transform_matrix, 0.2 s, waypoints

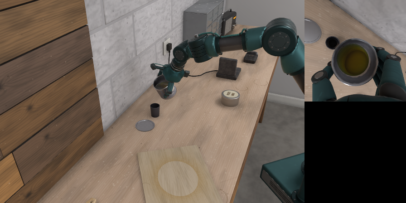R 555 487 132, 47 16 -87, 86 -32 41, 79, tips 0 -50 144, 35 40 146, 12 47 146, -12 47 146, -35 40 146. Camera -575 913 799, 81 -26 -53, -32 -95 -3
matrix: 0.213 0.856 0.471 0.555 0.935 -0.318 0.155 0.487 0.283 0.407 -0.868 0.132; gripper: 0.079; thumb: 0.000 -0.050 0.144; index: 0.035 0.040 0.146; middle: 0.012 0.047 0.146; ring: -0.012 0.047 0.146; little: -0.035 0.040 0.146

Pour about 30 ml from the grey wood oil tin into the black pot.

matrix: 0.213 0.855 0.473 0.555 0.936 -0.318 0.153 0.487 0.282 0.410 -0.868 0.133; gripper: 0.065; thumb: 0.000 -0.017 0.139; index: 0.035 0.027 0.145; middle: 0.012 0.032 0.145; ring: -0.012 0.032 0.145; little: -0.035 0.026 0.145
